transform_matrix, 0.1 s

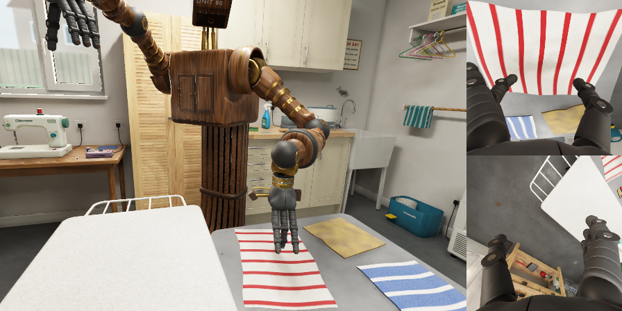R 676 14 1334, 0 0 -100, 0 100 0, 126, tips 0 -75 145, 23 74 147, 0 74 147, -23 74 147. L 417 499 836, 0 0 -100, -87 -49 0, 95, tips 0 60 146, 23 -102 130, 0 -53 147, -23 -102 130. Camera 1038 668 1220, -86 -45 -24, -47 88 3
right matrix: -1.000 0.000 0.000 0.676 0.000 1.000 0.000 0.014 0.000 0.000 -1.000 1.334; gripper: 0.126; thumb: 0.000 -0.075 0.145; index: 0.023 0.074 0.147; middle: 0.000 0.074 0.147; ring: -0.023 0.074 0.147
left matrix: 0.491 -0.871 0.003 0.417 -0.871 -0.491 0.001 0.499 0.001 -0.003 -1.000 0.836; gripper: 0.095; thumb: 0.000 0.060 0.146; index: 0.023 -0.102 0.130; middle: 0.000 -0.053 0.147; ring: -0.023 -0.102 0.130

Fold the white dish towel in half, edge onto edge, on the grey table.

right matrix: -1.000 0.001 0.000 0.676 0.001 1.000 0.000 0.014 0.000 0.000 -1.000 1.334
left matrix: 0.491 -0.871 0.004 0.418 -0.871 -0.491 0.002 0.500 0.000 -0.004 -1.000 0.827; gripper: 0.078; thumb: 0.000 0.053 0.145; index: 0.023 -0.103 0.129; middle: 0.000 -0.041 0.147; ring: -0.023 -0.103 0.129
